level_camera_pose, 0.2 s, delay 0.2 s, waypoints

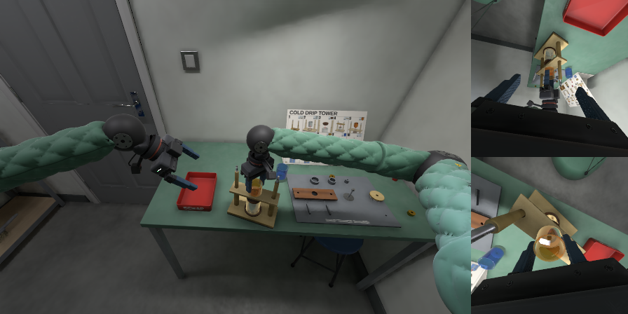R 76 516 453, -1 100 0, -83 -1 -56, 53. L -127 385 400, 64 75 17, -9 -15 99, 109. Base. Camera 689, 0 64 77, 100 0 0
R519629363499600500417499444053 L468596350564575517491485599109 B500500500

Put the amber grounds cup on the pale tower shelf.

R519630363499600500417499444048 B500501500
